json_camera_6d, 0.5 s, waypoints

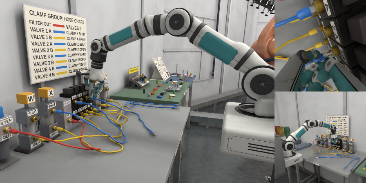R -231 24 1063, -20 95 25, 10 -23 97, 13, tips 0 -13 149, -20 6 93, 9 14 148, -10 8 144, 12 3 124. Base. Camera 393, 1 -98 -22
{"arm": {"position": [-0.231, 0.024, 1.063], "rotation": [-0.974, -0.222, 0.051, 0.104, -0.234, 0.967], "gripper": 0.013, "thumb": [0.000, -0.013, 0.149], "index": [-0.020, 0.006, 0.093], "middle": [0.009, 0.014, 0.148], "ring": [-0.010, 0.008, 0.144], "little": [0.012, 0.003, 0.124]}, "base": [0.000, 0.000, 0.000]}

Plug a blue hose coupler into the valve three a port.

{"arm": {"position": [-0.234, 0.023, 1.064], "rotation": [-0.974, -0.222, 0.051, 0.104, -0.234, 0.967], "gripper": 0.000, "thumb": [0.000, 0.000, 0.141], "index": [-0.020, 0.006, 0.093], "middle": [0.006, 0.004, 0.143], "ring": [-0.003, -0.003, 0.137], "little": [0.012, 0.004, 0.124]}, "base": [0.000, 0.000, 0.000]}
